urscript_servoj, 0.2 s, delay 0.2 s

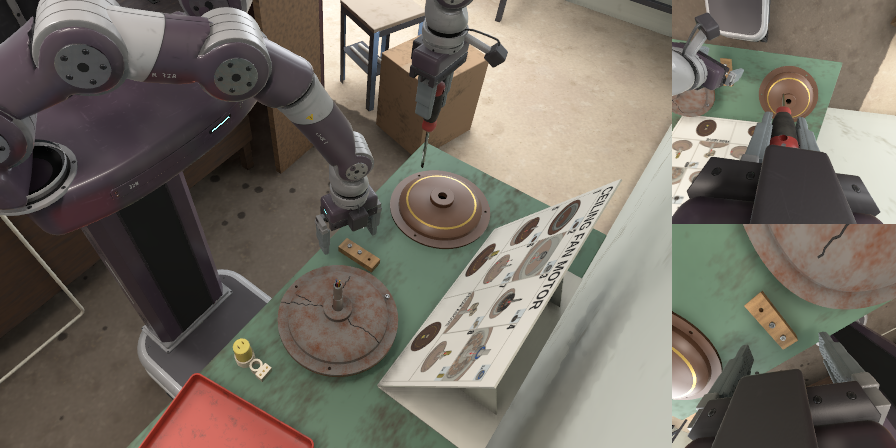R joints -55 62 33 56 0 29 79, 325 185 41, 0 0 -100, -42 -91 0, 94. L joints 31 12 33 101 0 33 146, 361 370 271, 0 0 -100, 5 100 0, 33. Torso joints 857. Base. Camera 676 -288 865, -38 47 -80, 78 63 0
servoj([-0.9530, 1.0859, 0.5715, 0.9835, 0.0037, 0.4994, 1.3869]) # right
rq_move(0) # right
servoj([0.5400, 0.2113, 0.5840, 1.7618, 0.0037, 0.5834, 2.5439]) # left
rq_move(165) # left
set_torso([0.857])
set_base([0.000, 0.000, 0.0000])

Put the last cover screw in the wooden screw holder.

servoj([-0.9270, 1.0364, 0.5634, 1.0079, 0.0050, 0.5341, 1.5155]) # right
rq_move(107) # right
rq_move(192) # left
